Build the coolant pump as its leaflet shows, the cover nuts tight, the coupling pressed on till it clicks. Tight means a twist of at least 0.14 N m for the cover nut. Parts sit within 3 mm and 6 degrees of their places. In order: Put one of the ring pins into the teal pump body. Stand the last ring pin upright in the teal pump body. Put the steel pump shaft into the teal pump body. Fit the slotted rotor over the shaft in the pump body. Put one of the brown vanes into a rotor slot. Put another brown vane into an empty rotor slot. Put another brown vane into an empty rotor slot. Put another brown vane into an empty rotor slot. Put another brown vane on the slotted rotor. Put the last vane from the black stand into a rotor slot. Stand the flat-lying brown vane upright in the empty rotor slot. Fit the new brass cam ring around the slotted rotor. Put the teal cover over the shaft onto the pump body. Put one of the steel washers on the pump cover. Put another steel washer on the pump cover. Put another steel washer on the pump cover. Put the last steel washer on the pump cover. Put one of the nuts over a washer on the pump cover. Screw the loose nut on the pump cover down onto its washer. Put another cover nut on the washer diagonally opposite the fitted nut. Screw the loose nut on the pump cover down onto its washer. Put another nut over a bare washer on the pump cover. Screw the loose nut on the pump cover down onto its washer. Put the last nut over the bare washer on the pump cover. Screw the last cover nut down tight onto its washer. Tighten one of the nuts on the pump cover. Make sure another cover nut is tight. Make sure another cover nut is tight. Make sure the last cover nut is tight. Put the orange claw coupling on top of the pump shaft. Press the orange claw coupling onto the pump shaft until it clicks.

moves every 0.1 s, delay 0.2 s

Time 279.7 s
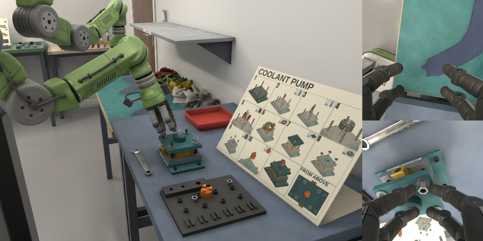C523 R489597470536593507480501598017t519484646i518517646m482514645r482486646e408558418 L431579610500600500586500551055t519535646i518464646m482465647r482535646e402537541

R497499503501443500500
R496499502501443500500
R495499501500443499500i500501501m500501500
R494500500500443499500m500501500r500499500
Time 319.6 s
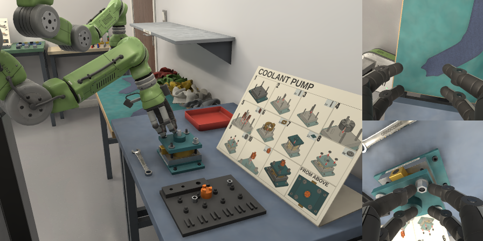C523 R489598469538593499505500600013t518486646i518514647m482513647r482486646e409557420 L431579610500600500586500551055t519535646i518464646m482465647r482535646e402537541

Rt501500500i500499499m500495500r500504500
R499500499500502500500t500499500i500500499m500495500r500505500
R499500498500507500500m500495500
R499499498500512500500m500496500r500505500
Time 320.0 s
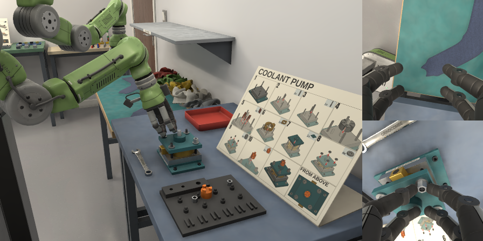C523 R489598469538593498506500600012t519486647i518513647m482508647r482490646e410557420 L431579610500600500586500551055t519535646i518464646m482465647r482535646e402537541

R499499498500513500500t500502499i500497499m500498499r500501499
R498500498500513500500t500513495i500481492m500483491r500516492
R499500498500513500500t500524488i500466481m500468479r500531480
R499499498500513500500t500530482i500458471m500461469r500539470
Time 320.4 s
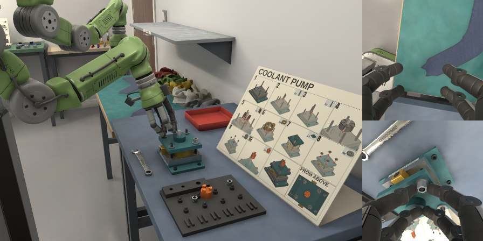C523 R489598469537593492523500597009t518487646i518512647m482505646r482493646e411557422 L431579610500600500586500551055t519535646i518464646m482465647r482535646e402537541

R499499498500513500500i500460472m500462470r500538471
R499499498500511500500i500460472r500538471
Rr500538472
Rt502530482
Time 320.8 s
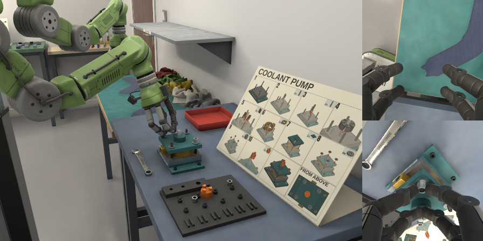C523 R489598468534593485540500592007t517488646i518511646m482504645r482494645e413557424 L431579610500600500586500551055t519535646i518464646m482465647r482535646e402537541

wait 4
R499501499
R499501498
hold
hold
R499501498500503500500
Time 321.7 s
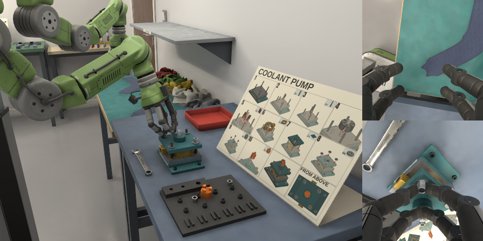C523 R489598468534593485540500591007t518488646i518511646m482504645r482494645e413557424 L431579610500600500586500551055t519535646i518464646m482465647r482535646e402537541

R499501498500505500500
hold
hold
Rt501523488i499468482m500470480r500530481
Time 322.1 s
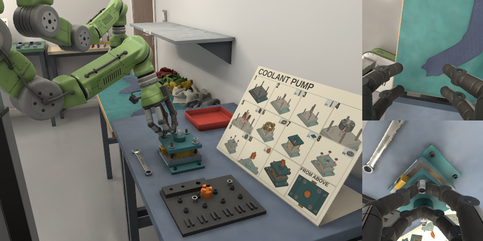C523 R489598468534593484544500590007t517488646i518511646m482504645r482494645e414557425 L431579610500600500586500551055t519535646i518464646m482465647r482535646e402537541

Rt500508497i500488496m500489495r500511495
Rt500499500i500500501m500501500r500499500
R499502498t500499500i500501500
Rt501498500i500501500m500501500r500499500
Rt501498499i500501499m500501499r500499499
Rt501494500i500504499m500507500r500493500
R499497499t500492500i500509499m500514500r500488500
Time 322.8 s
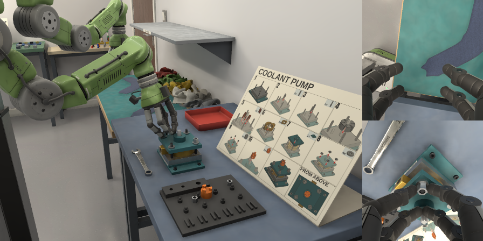C523 R489599468533593483544500590013t517485647i518514647m482506646r482492646e414557425 L431579610500600500586500551055t519535646i518464646m482465647r482535646e402537541

R500486499500502500500t500494500i500510500
R502475496500505500500t500498500i500505501m500510501r500492501
R513472485500512500500
R525477472500520500500
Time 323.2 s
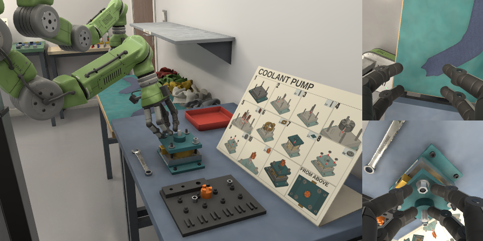C523 R489595468533593483546500589028t518478646i518522646m482518646r482481646e415555426 L431579610500600500586500551055t519535646i518464646m482465647r482535646e402537541

R536489461501525501500i500499500
R542500454501528501500
R544508450500529500500
R543512450500529500500
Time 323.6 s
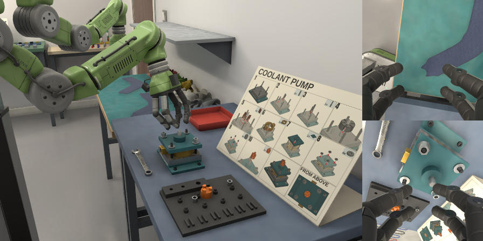C523 R500588455526593475570500572028t518479646i518522647m482521647r482479646e425552429 L431579610500600500586500551055t519535646i518464646m482465647r482535646e402537541

R542516450500529500500
R542519452500528499500
R539524456501527499500
R533529462501525499500
